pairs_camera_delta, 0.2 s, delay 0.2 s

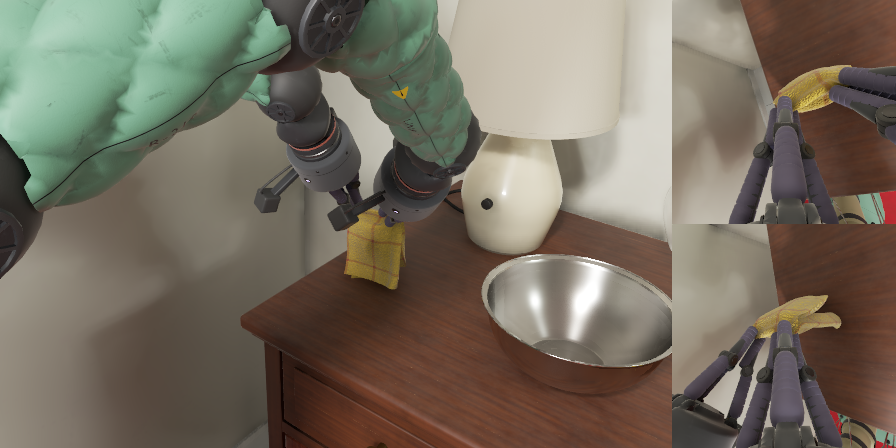R 73 -14 884, -13 30 95, 87 49 -4, 5. L 22 -28 918, 31 50 81, 82 29 -49, 5. Camera 1413, 1 -88 -47

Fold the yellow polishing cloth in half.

R: position x=+1 y=-1 z=+1 rotation rx=+0.4 ry=+0.1 rz=-0.4 grip=-2 | L: position x=+0 y=-1 z=+1 rotation rx=+0.4 ry=+0.3 rz=-0.5 grip=-1
